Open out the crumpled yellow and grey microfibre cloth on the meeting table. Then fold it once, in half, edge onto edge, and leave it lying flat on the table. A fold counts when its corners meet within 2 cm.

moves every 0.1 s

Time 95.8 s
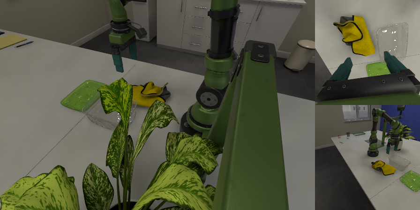C546 R470587390500600500461500408094e534508353

R500500500500500500492
R503506501500504500500
R509516502500510500478
R516528503500517500500
R521538504500523500483
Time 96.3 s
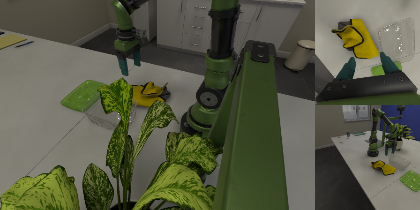C546 R474596391500600500445500417065e535508353

R523541504500525500500
R522540504500524500495
R518533503500520500500
R513524503500515500500
R508513502500508500500
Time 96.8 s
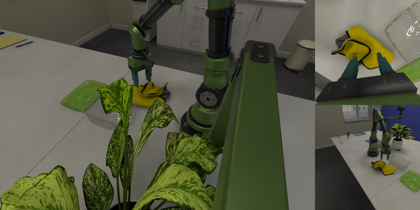C546 R484613393500600500419500442055e532509355

R503505501500503500500
hold
hold
R500502500
R500512499
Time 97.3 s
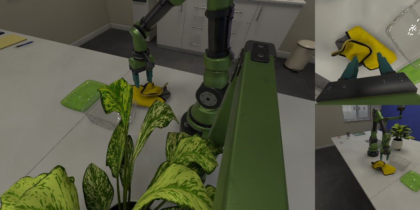C546 R484615393500600500418500443055e532509355

R500522499
R500529499
R500531500
R500527500
R500521499
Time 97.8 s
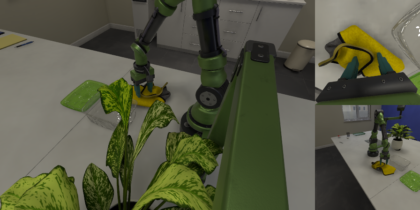C546 R484629393500600500418500443055e523512361

R500512499
R500504500
hold
R500500500501500500490
R500500500501500500490
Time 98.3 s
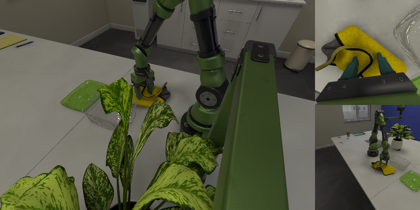C546 R484632393500600500418500443055e521513362

R500500500500500500490
hold
hold
R500500500500500500490
R500500500500500500490
R500500500500500500490
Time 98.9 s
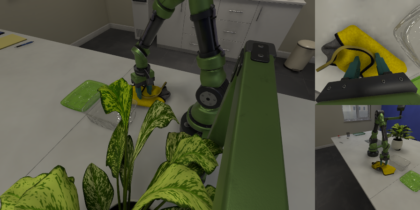C546 R484632393500600500418500443045e521513362

hold
R500500500500500500490
R500500500500500500490
R500500500500500500490
R500500500500500500490
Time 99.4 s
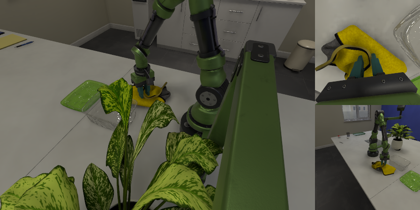C546 R484632393500600500418500443025e521513362

R500500500500500500490
hold
R500500500500500500493
R500500500500500500493
R500500500500500500493
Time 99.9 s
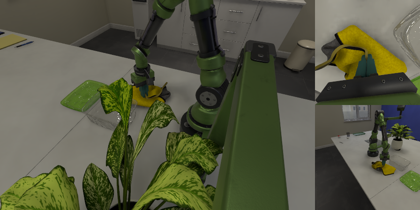C546 R484632393500600500418500443006e521513362

R500500500500500500495
hold
hold
hold
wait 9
R500487502500499500500
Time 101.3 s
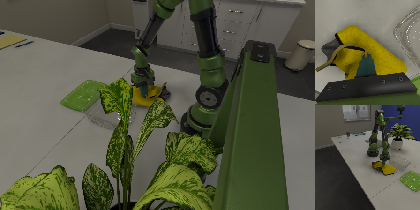C546 R484632393500600500418500443003e521513362

R501473503500498500500
R502458505500497500500
R502449506500496500500
R502442508500496500500
R503440509500496500500
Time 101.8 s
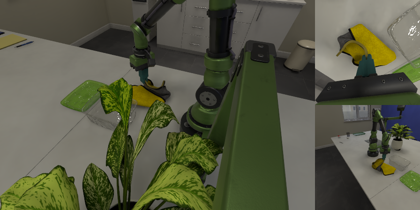C546 R485609395499600501421500438003e535508354

R505439513499496500500
R506440517499495499500
R507442523500489499500
R509444527500483500500
R510447532500479500500
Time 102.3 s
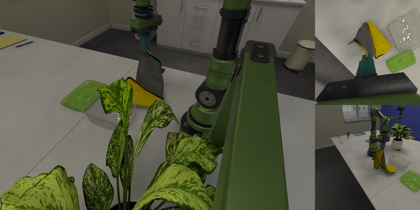C546 R488577405499600500432499426003e542507350

R511449536500478499500
R512451539500478499500
R513453540500477500500
R514457544501476500500
R515461547501476500500
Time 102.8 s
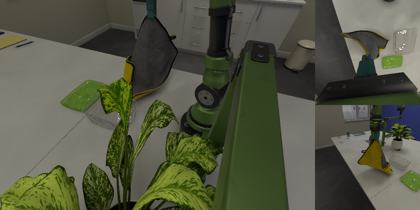C546 R495551426499600500467500405003e534509360

R516470551503475499500
R517480554507473497500
R518491555511471496500
R518499556514471496500
R518507557515471496500
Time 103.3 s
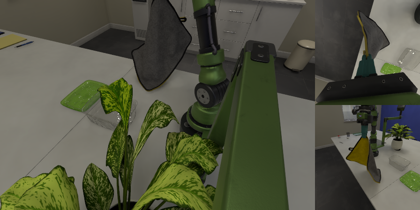C546 R504542453501599514516513402003e527516378

R518513559516471495500
R518515560516470495500
R517516559516470496500
R515520555516471496500
R512528547513473496500
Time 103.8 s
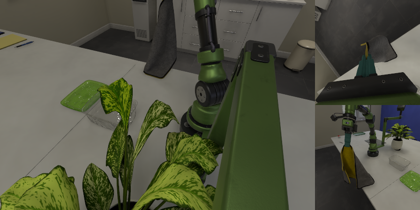C546 R513550483495592539563533430003e532520388

R507542529502477495500
R502557512490482494500
R499565501485485493500
R497565496484487493500
R497558494486489493500
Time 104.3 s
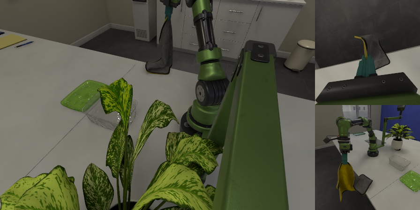C546 R514578490493597523586518452003e532530400

R498550495488490494500
R499538496490492496500e502520517
R499526497493495497500e507516514
R500513499497497499500
hold
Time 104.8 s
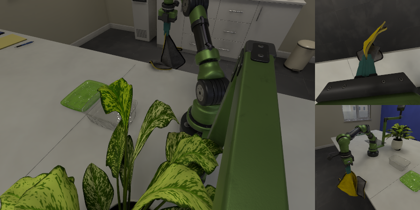C546 R514596488498600507592505461003e533539408

hold
hold
hold
hold
hold
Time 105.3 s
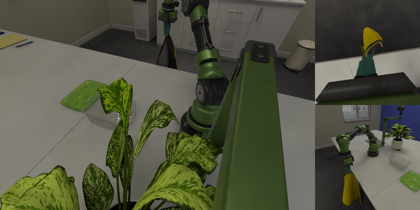C546 R514597488498600507592505461003e533538408

hold
hold
hold
hold
hold
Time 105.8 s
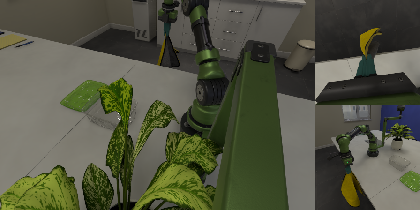C546 R514596488498600507592505461003e533538408

hold
hold
hold
hold
hold
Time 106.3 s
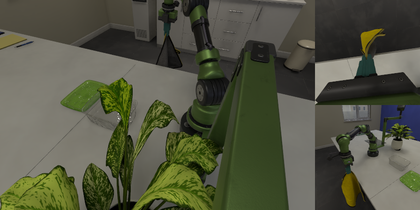C546 R514596488498600507592505461003e533538408

hold
hold
hold
hold
hold
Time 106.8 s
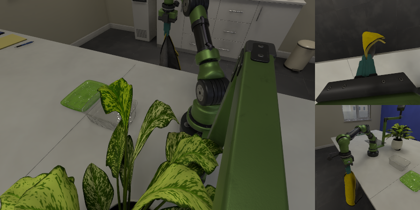C546 R514596488498600507592505461003e533538408

hold
hold
hold
hold
hold
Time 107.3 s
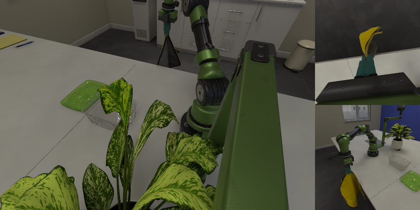C546 R514596488498600507592505461003e533538408

hold
hold
hold
hold
hold
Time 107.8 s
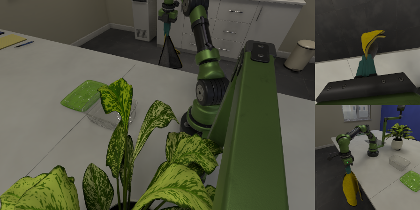C546 R514596488498600507592505461003e533538408

hold
hold
hold
hold
hold
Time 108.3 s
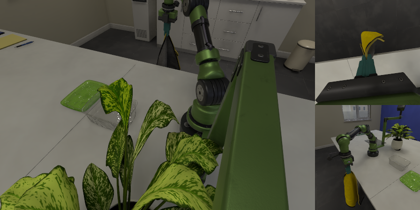C546 R514596488498600507592505461003e533538408

hold
hold
hold
hold
hold
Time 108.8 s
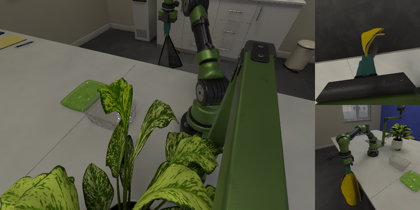C546 R514596488498600507592505461003e533538408

hold
hold
hold
hold
hold
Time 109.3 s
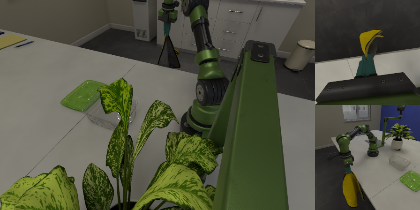C546 R514596488498600507592505461003e533538408

hold
hold
hold
hold
hold
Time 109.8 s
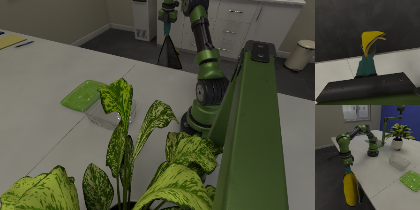C546 R514596488498600507592505461003e533538408

hold
hold
hold
hold
hold
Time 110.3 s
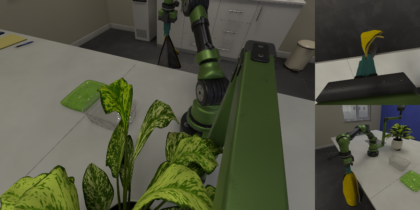C546 R514596488498600507592505461003e533538408

hold
hold
hold
hold
hold
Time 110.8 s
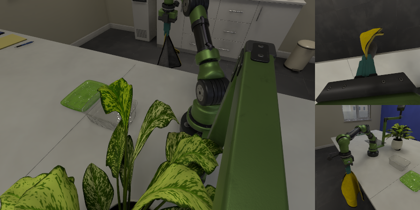C546 R514596488498600507592505461003e533538408

hold
hold
hold
hold
hold
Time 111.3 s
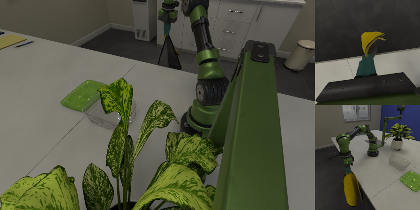C546 R514596488498600507592505461003e533538408

hold
hold
hold
hold
hold
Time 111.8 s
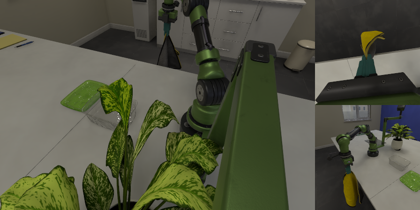C546 R514596488498600507592505461003e533538408

hold
hold
hold
hold
hold
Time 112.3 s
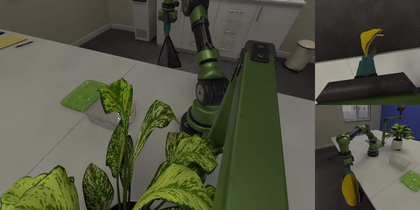C546 R514596488498600507592505461003e533538408

hold
hold
hold
hold
hold
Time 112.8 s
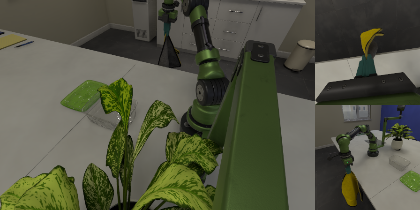C546 R514596488498600507592505461003e533538408

hold
hold
hold
hold
hold
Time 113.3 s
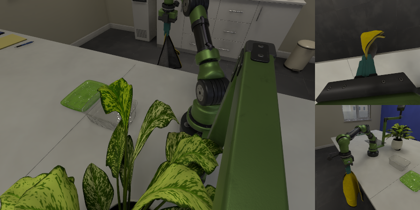C546 R514596488498600507592505461003e533538408

hold
hold
hold
hold
hold
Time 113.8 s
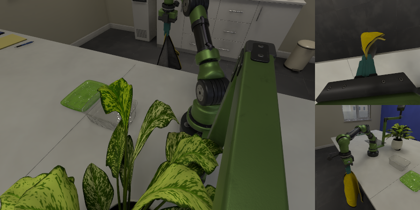C546 R514596488498600507592505461003e533538408

hold
hold
hold
hold
hold
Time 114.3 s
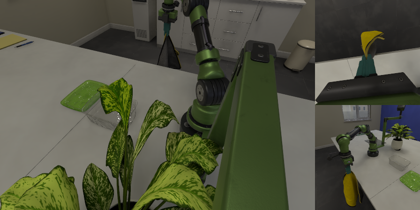C546 R514596488498600507592505461003e533538408

hold
hold
hold
hold
hold
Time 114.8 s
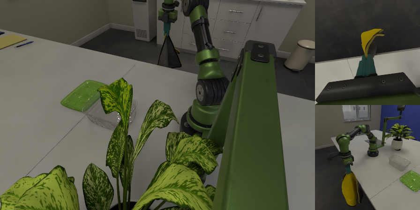C546 R514596488498600507592505461003e533538408

hold
hold
hold
hold
hold
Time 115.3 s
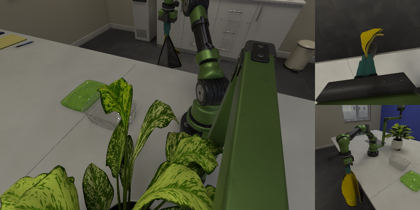C546 R514596488498600507592505461003e533538408

hold
hold
hold
hold
hold
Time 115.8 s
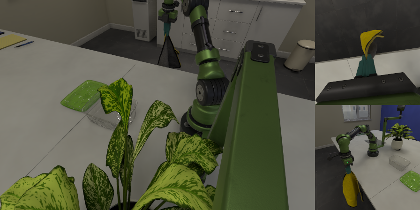C546 R514596488498600507592505461003e533538408

hold
hold
hold
hold
hold
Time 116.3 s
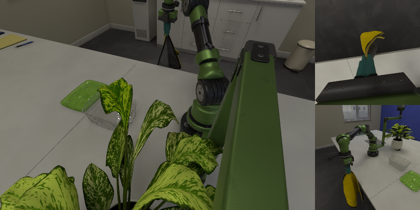C546 R514596488498600507592505461003e533538408

hold
hold
hold
hold
hold
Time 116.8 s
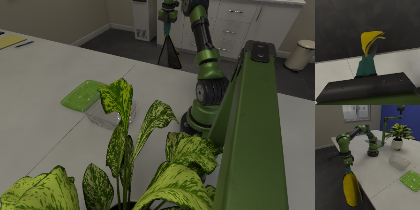C546 R514596488498600507592505461003e533538408

hold
hold
hold
hold
hold
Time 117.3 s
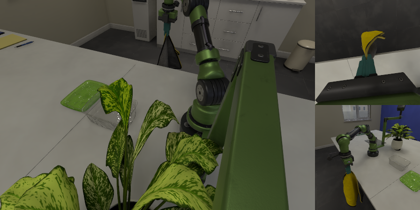C546 R514596488498600507592505461003e533538408

hold
hold
hold
hold
hold
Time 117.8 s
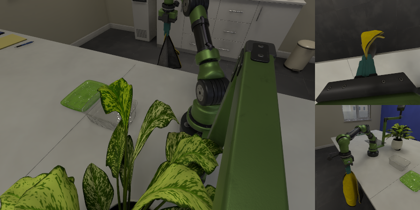C546 R514596488498600507592505461003e533538408

hold
hold
hold
hold
hold
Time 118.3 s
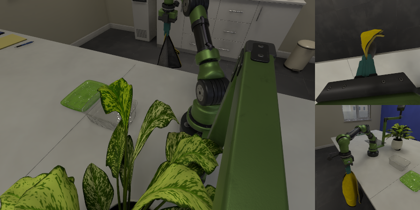C546 R514596488498600507592505461003e533538408

hold
hold
hold
hold
hold
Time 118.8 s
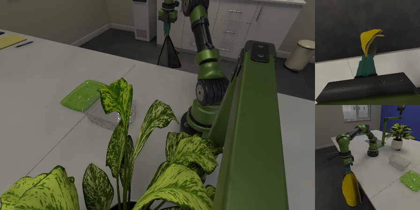C546 R514596488498600507592505461003e533538408

hold
hold
hold
hold
hold
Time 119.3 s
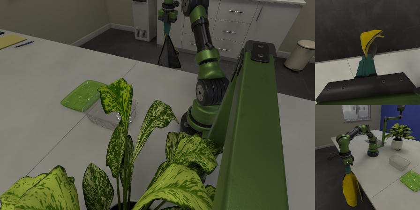C546 R514596488498600507592505461003e533538408

hold
hold
hold
hold
hold
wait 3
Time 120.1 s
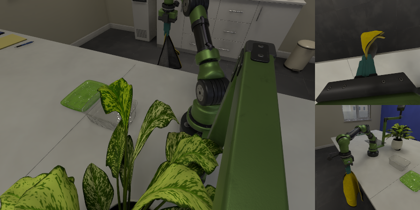C546 R514596488498600507592505461003e533538408

hold
hold
hold
hold
hold
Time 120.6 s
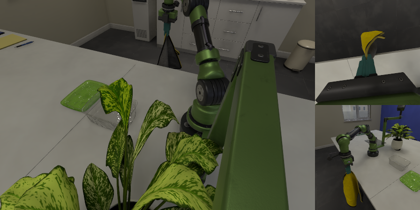C546 R514596488498600507592505461003e533538408

hold
hold
hold
hold
R512500494498501499500
